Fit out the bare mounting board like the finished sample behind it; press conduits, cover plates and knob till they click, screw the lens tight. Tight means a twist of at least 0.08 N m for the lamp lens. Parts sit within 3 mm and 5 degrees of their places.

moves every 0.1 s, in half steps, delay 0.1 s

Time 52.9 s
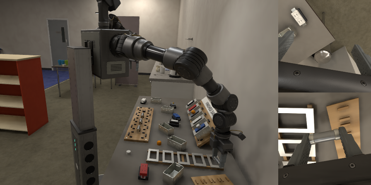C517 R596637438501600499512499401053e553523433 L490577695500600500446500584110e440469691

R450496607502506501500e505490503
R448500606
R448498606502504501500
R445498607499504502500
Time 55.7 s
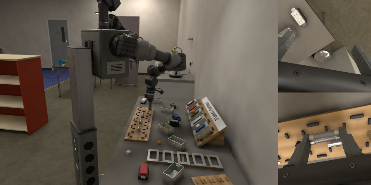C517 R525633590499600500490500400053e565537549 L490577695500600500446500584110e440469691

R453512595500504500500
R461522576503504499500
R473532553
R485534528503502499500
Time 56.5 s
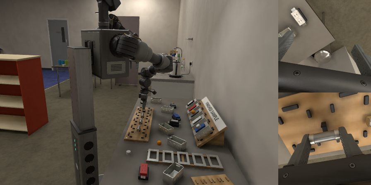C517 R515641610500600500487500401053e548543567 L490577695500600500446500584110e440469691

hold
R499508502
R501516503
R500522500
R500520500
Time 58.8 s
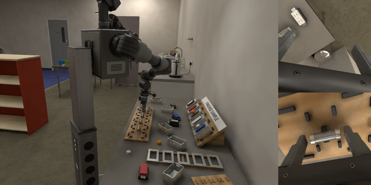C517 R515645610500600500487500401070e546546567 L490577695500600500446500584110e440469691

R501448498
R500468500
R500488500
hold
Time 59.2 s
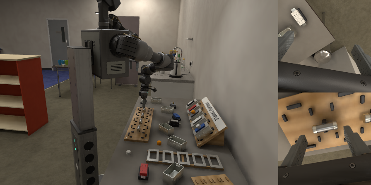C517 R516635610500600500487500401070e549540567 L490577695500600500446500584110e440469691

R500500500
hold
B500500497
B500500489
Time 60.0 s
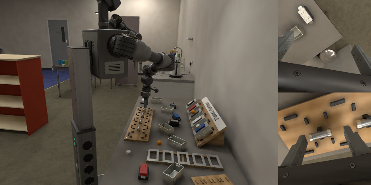C517 R520635604500600500479500402070e550540560 L501577691500600500452500588110e449469691

R502500496 L504498497 B500500433
B500500428
B500500423
B500500422
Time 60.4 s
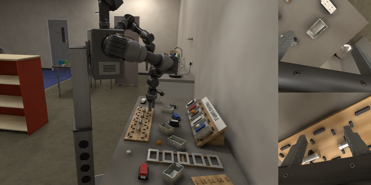C517 R530635586500600500460500408070e551540539 L530577675500600500471500596110e476469686

L499500497 B500500421
B500500421
B500500427
B500500432
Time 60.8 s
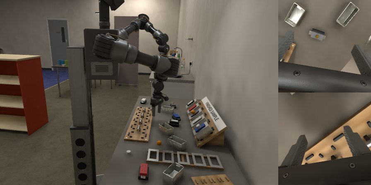C517 R537635564500600500440500420070e546540513 L557577650500600500494500600110e508469673

B500500439
B500500448
B500500460
L498500504 B500500471
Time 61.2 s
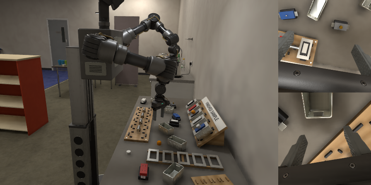C517 R539635547500600500428500431070e538540493 L572577628500600500511500599110e529469658

B500500483
R500500504 L497498505 B496500495
B485500500
R496498503 B470500501
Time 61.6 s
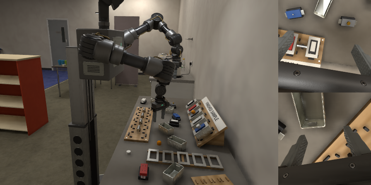C517 R538636543500600500425500434070e535540488 L575577623500600500515500599110e535469653

B462500500
B464500501
B475500501
hold
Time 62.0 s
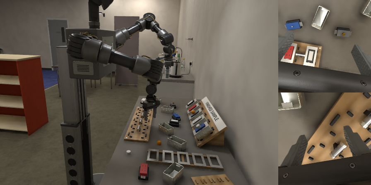C517 R522634545500600500425500434070e521540490 L558576626500600500515500599110e521469656

hold
hold
hold
hold
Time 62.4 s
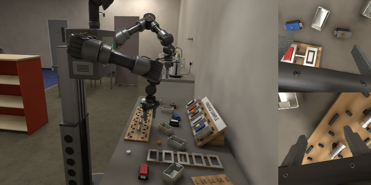C517 R524636545499600500425500434070e519540491 L561578625499600500515500599110e519469656

hold
hold
hold
hold
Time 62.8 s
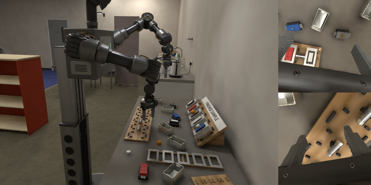C517 R521635545500600500425500434070e519540491 L558576626500600500515500599110e519469656

hold
hold
L495494502
L496492507501502498500
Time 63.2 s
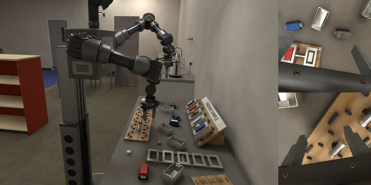C517 R523635545500600500425500434070e519540491 L559577626500600500515500599110e519469656

L502492517502502496500
L508490529504502497500
L508484540505504496500
L506476550505506494500
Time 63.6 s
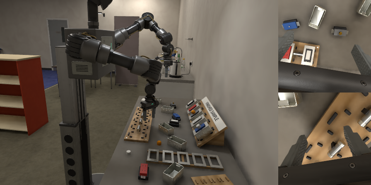C517 R522635545500600500425500434070e519540491 L560575630502600502516498599110e517468658

L501470559505508494500e469478520
L501466568508508493500
L499464576508510493500
L497464584508510493500
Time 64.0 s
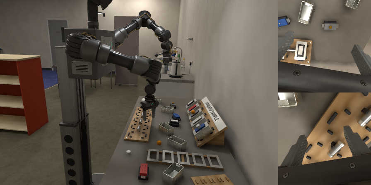C517 R522635545500600500425500434070e519540491 L561569642507600505521493597110e511464662

L493462593508512493500e447478533
L485462598510512494500
L477460601510514494500
L470464602510514494500
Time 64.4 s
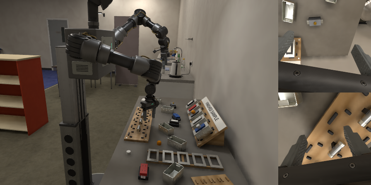C517 R522635545500600500425500434070e519540491 L559561661512599510529487595110e501460669

L463470602509516496500
L454476602510516498500
L449484600509518500500
L443494594506520501500
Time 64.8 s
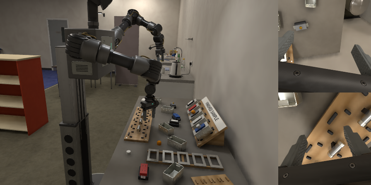C517 R522635545500600500425500434070e519540491 L551555682516598514539480590110e486460679

L437504587504524502500
L432516580503526504500
L431528568503528504500e432536541
L433538556500530504500e436548541
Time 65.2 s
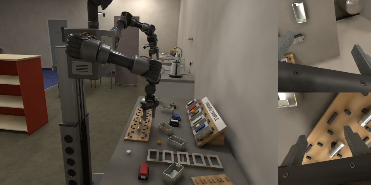C517 R522635545500600500425500434070e519540491 L539557700518598513555479581110e471464688

L439550540497534505500e441558540
L444560530496538507500e450562535
L450568515496544507500e458566533
L458570503495548506500e467570530
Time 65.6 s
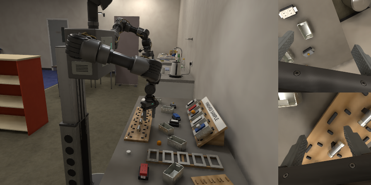C517 R522635545500600500425500434070e519540491 L527568708517598506574483565110e459475697

L465574489493550505500e475578527
L476576476492554503500e486578522
L485576468492558503500e498574517
L496572460493560501500e511572513
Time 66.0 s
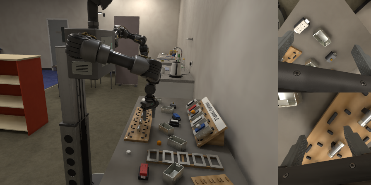C517 R522635545500600500425500434070e519540491 L520583705514599495593488535110e453490702

L504566453496562500500e515568510
L511560447496566498500e527564505
Re500500500 L517554446496568498500e532558503
L521546446497568496500e540552500
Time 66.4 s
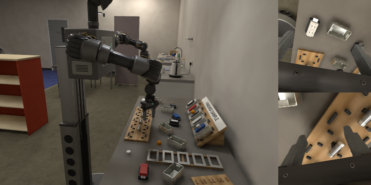C517 R522635545500600500425500434070e519540491 L521597696510599486599489491110e456504704

L527536447498568495500e544538498
L527530448498568495500e547532495
L528522454501568494500
L533514458504566493500
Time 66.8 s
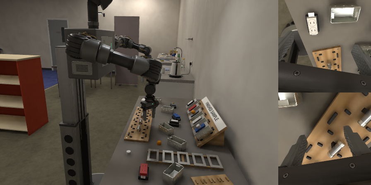C517 R522635545500600500425500434070e519540491 L526604685505598481583485447110e465512703

Re502500501 L533506463504564493500e549512487
L534500468505562494500e548502489
L536492474508566493500e551492488
L535490480508564493500e549490487
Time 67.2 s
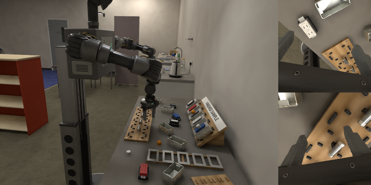C517 R522635545500600500425500434070e519540491 L533605678502598482551484416110e474516701

L530488486509554496500e540486487
L527484491509548496500e536484487
L527480496509546496500e533482488
L522480500509542496500e526480489
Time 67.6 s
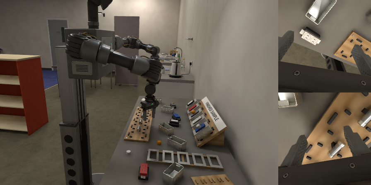C517 R522635545500600500425500434070e519540491 L539602676500599488515488402110e483513698

Re501498503 L521480502511538497500e526480489
L519480503510534498500e524480488
L516480504507530499500e518482491
L515480506507524499500e515482492
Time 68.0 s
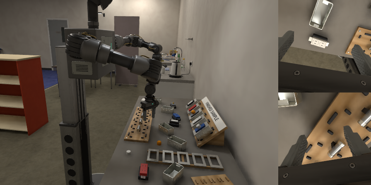C517 R522635545500600500425500434070e519540491 L543598676500600495489495401110e488509696

L511484505507520499500e513484493
L509488505505516498500e510488494
L507490504504512500500
L505492503503508499500
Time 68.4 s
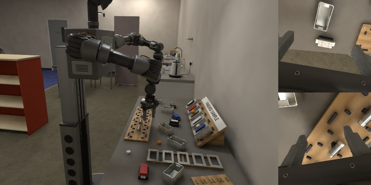C517 R522635545500600500425500434070e519540491 L546595677500600499475499403110e491506694

hold
hold
hold
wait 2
L498500499
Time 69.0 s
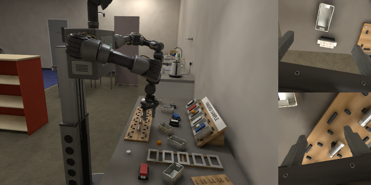C517 R522635545500600500425500434070e519540491 L546595678500600500473500404110e491505694

hold
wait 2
R494492477500496500500 L498520499
R490484450500490500500 L498544499500500500462
R488476419500484500500 L498570499
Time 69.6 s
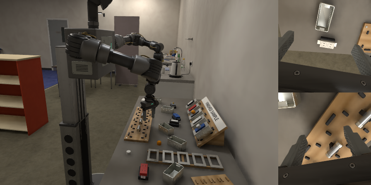C517 R521634543500600500426500433070e519539489 L546598678500600500473500404110e492506694

R483472401500480500500 L501586498
R480470391500478500500 L501598498
R480468391500478500500 L500602500
R480468391499478502500 L500598500e523554485
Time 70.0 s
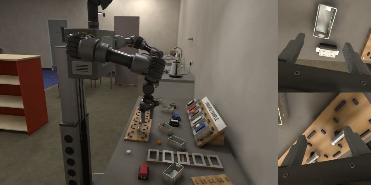C517 R518628523501600500436501423070e520535471 L546615677500600500473500404072e496511692

R481468389499478502500 L499592502
R482468392499478502500 L498576499
R482468392500478500500 L499558497
R480470391500478500500 L501540498
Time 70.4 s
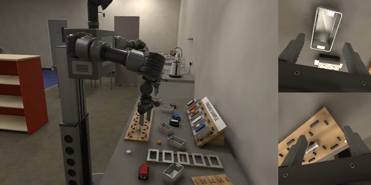C517 R514622501500600500449500414070e516528449 L546633678500600500473500404072e501521688

R480470391499478502500e452462397 L500526500
R480468391499478502500e444458399
R482466392500478500500e431462397 L500504500
R479468392500480500500e422468399
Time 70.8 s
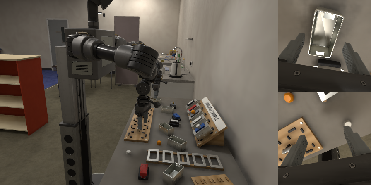C517 R509615479500600500463500407070e506521427 L546638677500600500473500404072e503525687

R479470392499480502500e418470410
R480470395499478502500e414468418
R483470401500480500500e412470426
R484476418500484500500
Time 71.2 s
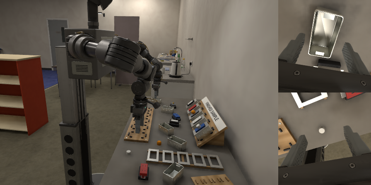C517 R505609458500600500478500403070e489514408 L546638677500600500473500404072e502525687

R486480435500486500500
R493486453500490500500
R497490467498494499500
R498496481
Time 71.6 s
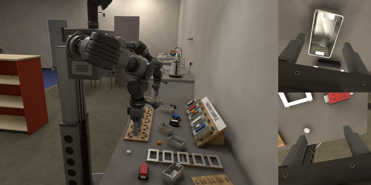C517 R503605445500600501486501401070e475511398 L546637677500600500473500404072e502525687

hold
R500500500499500502500
hold
hold
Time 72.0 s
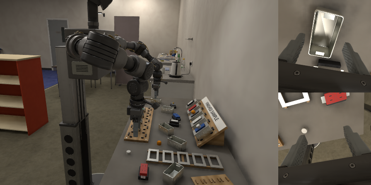C517 R502605444500600500487500401070e473511397 L546638677500600500473500404072e502525687

L499514502
L499526502
L500532500
L501528498
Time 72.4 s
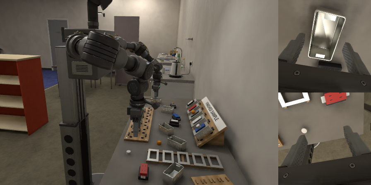C517 R502605444500600500487500401070e473511398 L546641678500600500473500404072e503526686

L500520500
L499510502
hold
hold
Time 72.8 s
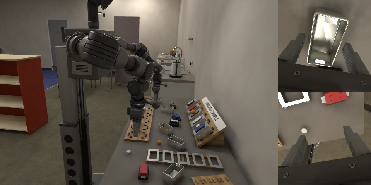C517 R503605444500600500487500401070e473511398 L546645678500600500473500404072e504529685

L500500500502500501470
hold
L501500498500500500500
hold
